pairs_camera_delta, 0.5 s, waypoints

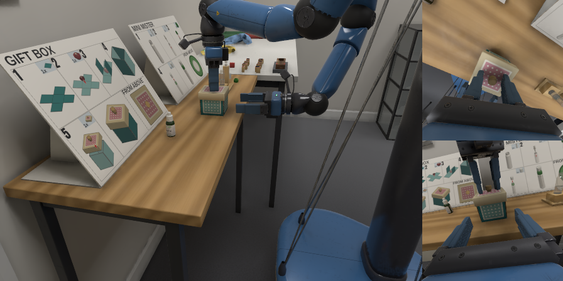R 99 -122 938, -97 -4 22, 22 -45 87, 94. L 8 -177 932, 3 89 45, -6 -45 89, 40. Base. Camera 354, -2 -89 -45

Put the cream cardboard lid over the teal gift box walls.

R: position x=+8 y=-9 z=+4 | L: position x=+0 y=-19 z=-10 rotation rx=+0.0 ry=+0.0 rz=-0.1 grip=+21 | base forward=+0 left=+0 turn_left=+0.0
